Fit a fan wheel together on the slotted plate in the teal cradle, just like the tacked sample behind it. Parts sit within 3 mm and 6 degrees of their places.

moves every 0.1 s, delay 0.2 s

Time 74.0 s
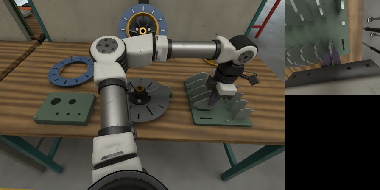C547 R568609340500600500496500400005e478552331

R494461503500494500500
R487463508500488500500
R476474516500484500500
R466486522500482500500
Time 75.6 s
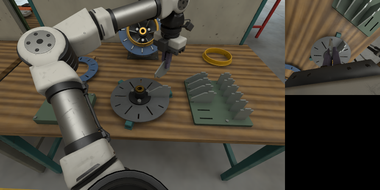C547 R521587369500600500572500431005e450542315

R486527509500492500500
R495531503
R500530500
R500525500
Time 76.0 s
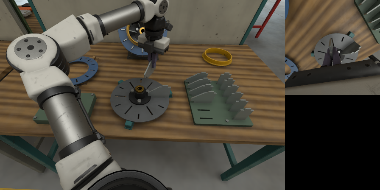C547 R510596376501600500585499447005e445546314

R500519500
R500514500
R500508500
hold
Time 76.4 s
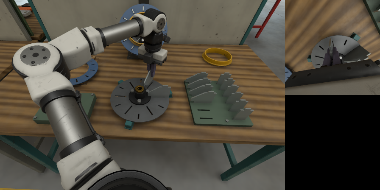C547 R510605376500600500585500447005e444550314

hold
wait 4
R500500499
R500501498
hold
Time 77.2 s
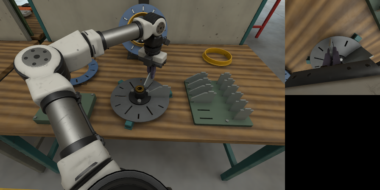C547 R510608376500600500585500447005e444551315

hold
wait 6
R501500500
R501501500
R500502500
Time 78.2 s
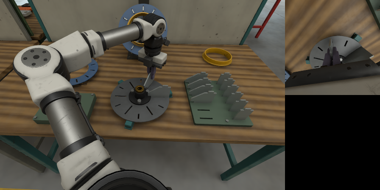C547 R510608376500600500585500447005e443551314

R500502500
R500502500
hold
hold
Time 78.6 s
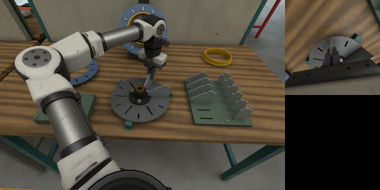C547 R510609376500600500585500447005e443551315

hold
R500500500
R500502500
R500503500
R500502500
hold
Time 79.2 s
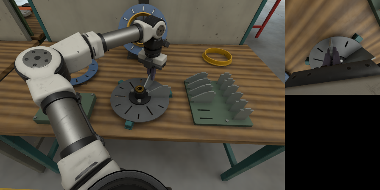C547 R510610376500600500585500447005e443552315

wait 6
R500500500500500500515
R500500500500500500513
hold
hold
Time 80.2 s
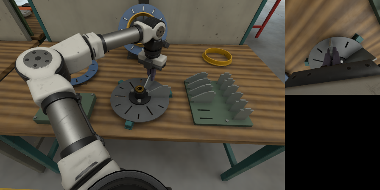C547 R510611376500600500585500447005e443552315

hold
hold
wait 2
R500492499
R501482499
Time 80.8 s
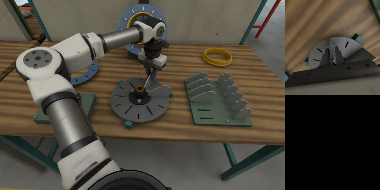C547 R510611376500600500585500447018e443552315

R500473500
R501470500500501501500
R510472496500506500500
R520477491500511500500
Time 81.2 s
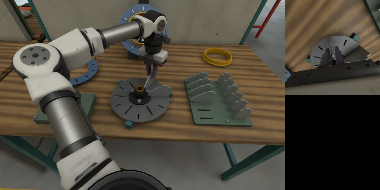C547 R510604376500600500585500447018e444549314

R529487487500515500500
R534495485500517500500
R537499484500518500500
R537500483500518500500
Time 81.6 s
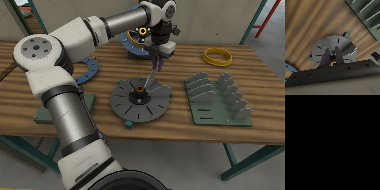C547 R517594373500600500576500435018e448545315

R536501483500518500500
R536501484500517500500
R536500484500517500500
R537500483500518500500
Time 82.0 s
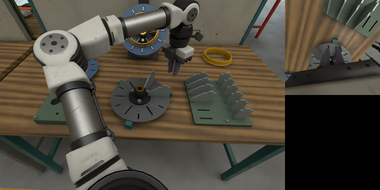C547 R533594366500600500556500417018e456545320

R537500483500518500500
R537500484500517500500
R537500484500517499500
R537502484499517499500
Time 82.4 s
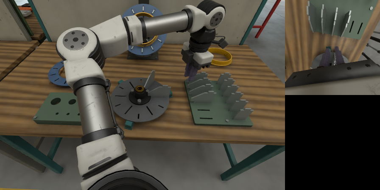C547 R549594359499600500533501406018e466545325

R533507485499517500500
R527512488500515500500
R517516493500511500500
R508517497500507500500
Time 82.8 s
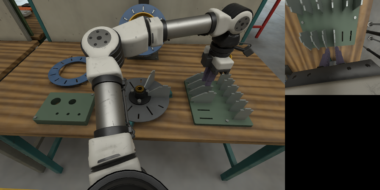C547 R566596351500600500505500400018e479548329

R502511499
R500504500
hold
hold
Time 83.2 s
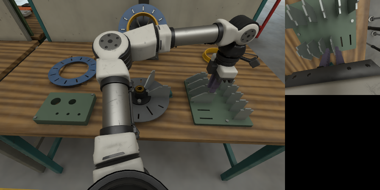C547 R569602350500600500497500400018e481550331

hold
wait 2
R500507499
R500515499
R500523500
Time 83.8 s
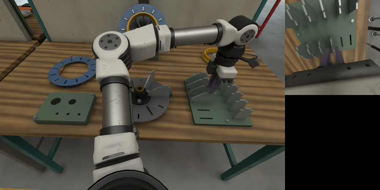C547 R569602350500600500497500400018e481550331

R500526500
R500523499
R500516499
R499508500
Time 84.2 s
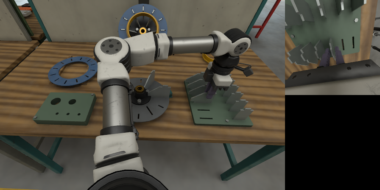C547 R569612350500600500497500400018e481554332

hold
hold
R501500500500500500482
hold
R500500500
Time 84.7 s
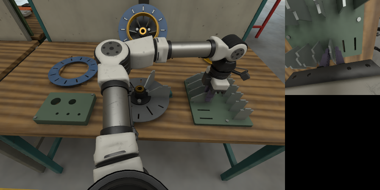C547 R569615350500600500497500400018e480556332

hold
hold
hold
hold
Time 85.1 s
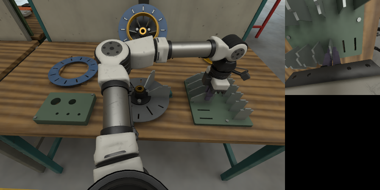C547 R569615350500600500497500400005e480556332

hold
R500493500
R500485500
R500477499
R500473499
R500467500
R500463500
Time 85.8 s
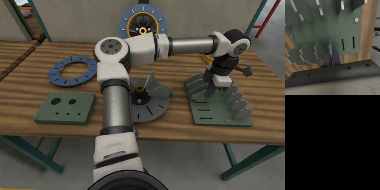C547 R569610350500600500497500400005e480553331

R498464501500495500500
R494468501500489500500
R487475504500485500500e491489494
R481482506500483500500
